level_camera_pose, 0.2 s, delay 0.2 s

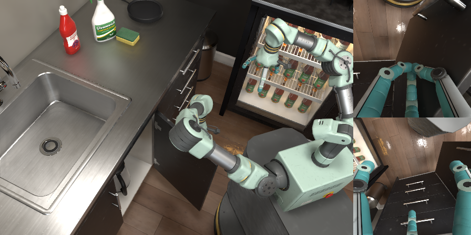R 427 981 943, 0 100 0, -94 0 -34, 142, tips 0 -82 147, 71 41 147, -71 41 147. L 163 1251 752, -3 98 -20, 14 -20 -97, 0, tips 0 5 146, 6 -3 147, -4 -4 147. Camera 1921, 5 81 58, 100 -7 0
R607745486500600500406500466142t500500500i500500500m500500500 L541813438497598480514480403000t500500500i500500500m500500500

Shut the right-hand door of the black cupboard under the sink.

L528813427484594470504471404034t500476484i471517474m530518473
